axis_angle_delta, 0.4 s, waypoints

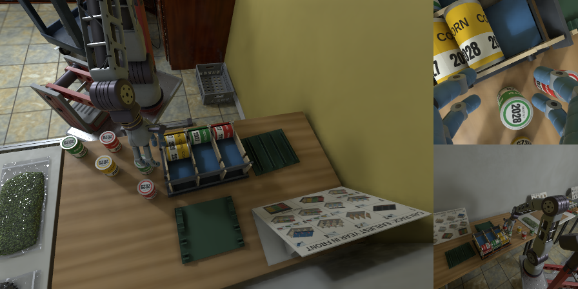R 564 -309 924, 33 -7 -94, 22 -96 15, 66, tips 18 -41 147, 18 41 146, -18 41 146, -18 -41 146. Base. Camera 791 -529 1561, -6 47 -88, 93 34 12

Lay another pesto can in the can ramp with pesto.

position: -7.6 -3.1 -0.7; rotation: 0.42 -0.88 -0.23 26.7; gripper: 6.6; thumb: 0.0 0.0 0.0; index: 0.0 0.0 0.0; middle: 0.0 0.0 0.0; ring: 0.0 0.0 0.0
base: 0.0 0.0 0.0
